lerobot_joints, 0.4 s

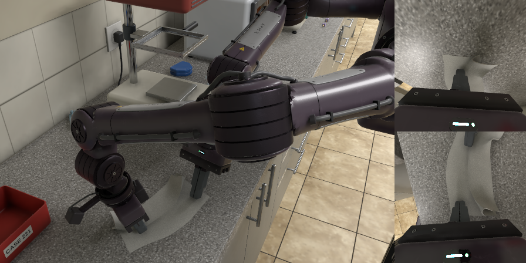R joints 89 -17 -110 69 -49 3 -81, 423 253 16, 6 37 -93, 98 -18 0, 0. L joints 97 57 -122 71 -71 29 -19, 484 399 17, -14 -27 -95, 84 -54 3, 0. Torso joints 795. Camera 144 852 647, 35 -74 -57, -90 -43 2
{"right_j1.pos": 88.6, "right_j2.pos": -16.8, "right_j3.pos": -110.4, "right_j4.pos": 68.5, "right_j5.pos": -48.7, "right_j6.pos": 3.0, "right_j7.pos": -81.4, "right_grip.pos": 0, "left_j1.pos": 97.5, "left_j2.pos": 56.9, "left_j3.pos": -122.3, "left_j4.pos": 71.3, "left_j5.pos": -70.5, "left_j6.pos": 29.4, "left_j7.pos": -18.9, "left_grip.pos": 0, "t1.pos": 795.0}

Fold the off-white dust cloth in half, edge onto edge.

{"right_j1.pos": 88.9, "right_j2.pos": -16.9, "right_j3.pos": -110.1, "right_j4.pos": 68.5, "right_j5.pos": -49.3, "right_j6.pos": 3.4, "right_j7.pos": -81.0, "right_grip.pos": 3, "left_j1.pos": 97.5, "left_j2.pos": 56.7, "left_j3.pos": -122.4, "left_j4.pos": 71.0, "left_j5.pos": -71.0, "left_j6.pos": 29.5, "left_j7.pos": -18.9, "left_grip.pos": 3, "t1.pos": 794.7}
